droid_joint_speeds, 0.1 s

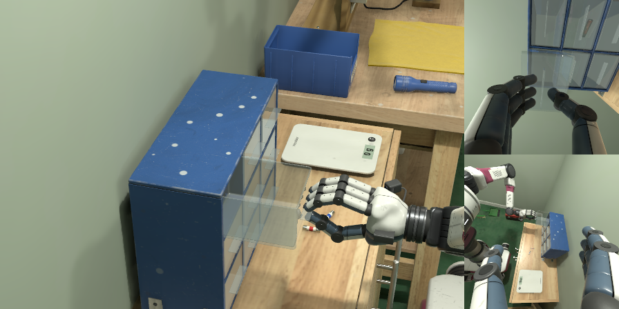R joints 161 49 49 92 -8 -69 18, 440 -154 711, 13 81 -57, 94 8 32, 126, tips 0 -75 145, 23 74 147, 0 74 147, -23 74 147. L joints 91 69 29 130 -55 84 -48, 476 342 252, 100 0 0, 0 0 -100, 18, tips 0 19 145, 23 -17 147, 0 -17 147, -23 -17 147. Torso joints 322. Camera 325 1346 1040, 23 -80 -56, -96 -27 -1

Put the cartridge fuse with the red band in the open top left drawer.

[0.00, 0.00, 0.00, 0.00, 0.00, 0.00, 0.00, 0.00, 0.000, 0.000, 0.000, 0.000, 0.000, 0.000, 0.000, 0.000, 0.000, 0.000, 0.000, 0.000, 0.00, 0.00, 0.00, 0.00, 0.00, 0.00, 0.00, 0.83, 0.000, 0.000, 0.000, 0.000, 0.000, 0.000, 0.000, 0.000, 0.000, 0.000, 0.000, 0.000, 0.000]
